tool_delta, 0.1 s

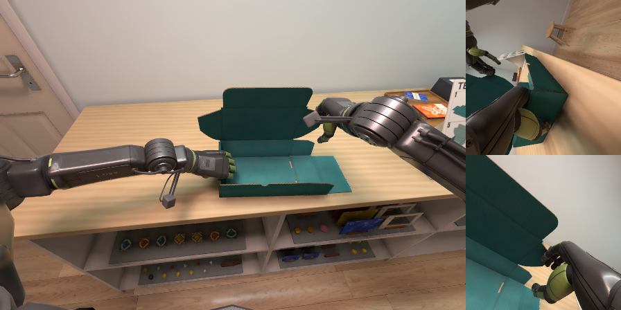R 233 347 431, 2 94 34, 5 -34 94, 44, tips 15 17 124, 21 76 126, 4 76 125, -13 77 122, -28 79 109. L -39 502 402, 11 84 53, -99 7 10, 16, tips 14 -35 124, 21 -68 124, 4 -65 124, -13 -66 122, -28 -68 109. Base. Head 12 46. Camera 1383, 0 72 69, 100 0 0

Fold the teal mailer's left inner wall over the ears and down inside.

R500500500500500500501t500500500m500501500r501500500l500499500 L501500501500500500485t500497499i499501500m501502499r500501500l500500500 B500500500 E500500
